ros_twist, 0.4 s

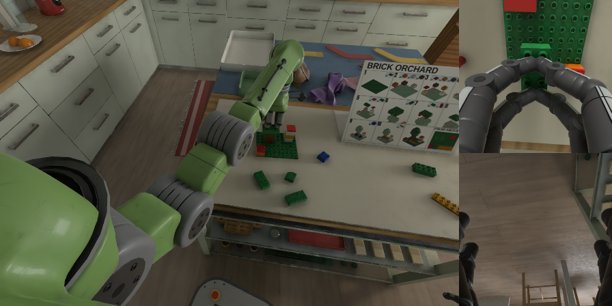R 305 -528 824, 3 -20 -98, 99 12 0, 126, tips 18 -74 147, 18 74 147, -18 74 147, -18 -74 147. L 671 108 971, 0 -1 -100, -95 -33 0, 0, tips 19 5 146, 18 -5 147, -18 -5 147, -18 6 146. Base. Head 24 52. Camera 100 28 1509, 56 25 -79, 40 -92 0

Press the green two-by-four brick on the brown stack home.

right_twist: {linear: {x: 0.001, y: 0.000, z: 0.000}, angular: {x: 0.00, y: 0.00, z: 0.00}}
right_gripper: {position: 0.126}
right_thumb: {thumb_x: 0.000, thumb_y: 0.000, thumb_z: 0.000}
right_index: {index_x: 0.000, index_y: 0.000, index_z: 0.000}
right_middle: {middle_x: 0.000, middle_y: 0.000, middle_z: 0.000}
right_ring: {ring_x: 0.000, ring_y: 0.000, ring_z: 0.000}
left_twist: {linear: {x: 0.001, y: 0.001, z: 0.008}, angular: {x: 0.00, y: 0.00, z: 0.00}}
left_gripper: {position: 0.000}
left_thumb: {thumb_x: 0.000, thumb_y: 0.000, thumb_z: 0.000}
left_index: {index_x: 0.000, index_y: 0.000, index_z: 0.000}
left_middle: {middle_x: 0.000, middle_y: 0.000, middle_z: 0.000}
left_ring: {ring_x: 0.000, ring_y: 0.000, ring_z: 0.000}
cmd_vel: {linear: {x: 0.000, y: 0.000}, angular: {z: 0.000}}
head: {pan: 0.00, tilt: 0.00}
